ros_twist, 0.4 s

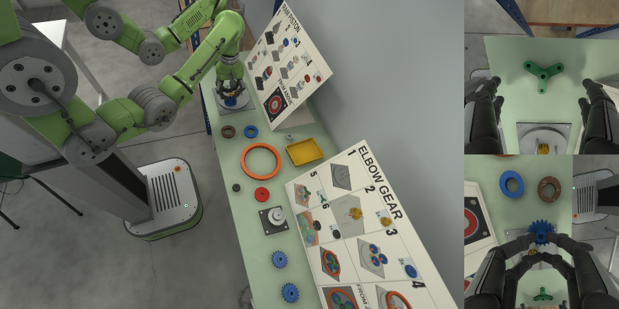R 470 25 114, 0 -1 -100, -99 16 0, 11, tips 18 -14 146, 18 13 145, -18 6 143, -18 -5 143. L 515 305 57, 0 0 -100, 100 -8 0, 126, tips 18 74 147, 18 -74 147, -18 -74 147, -18 74 147. Base. Camera 288 -534 727, 16 44 -88, 95 -32 1

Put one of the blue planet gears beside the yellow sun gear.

right_twist: {linear: {x: 0.045, y: 0.223, z: 0.006}, angular: {x: 0.00, y: 0.00, z: 0.00}}
right_gripper: {position: 0.000}
right_thumb: {thumb_x: 0.000, thumb_y: 0.000, thumb_z: 0.000}
right_index: {index_x: 0.000, index_y: 0.000, index_z: 0.000}
right_middle: {middle_x: 0.000, middle_y: 0.000, middle_z: 0.000}
right_ring: {ring_x: 0.000, ring_y: 0.000, ring_z: 0.000}
left_twist: {linear: {x: 0.000, y: 0.001, z: 0.000}, angular: {x: 0.00, y: 0.00, z: 0.00}}
left_gripper: {position: 0.126}
left_thumb: {thumb_x: 0.000, thumb_y: 0.000, thumb_z: 0.000}
left_index: {index_x: 0.000, index_y: 0.000, index_z: 0.000}
left_middle: {middle_x: 0.000, middle_y: 0.000, middle_z: 0.000}
left_ring: {ring_x: 0.000, ring_y: 0.000, ring_z: 0.000}
cmd_vel: {linear: {x: 0.000, y: 0.000}, angular: {z: 0.000}}
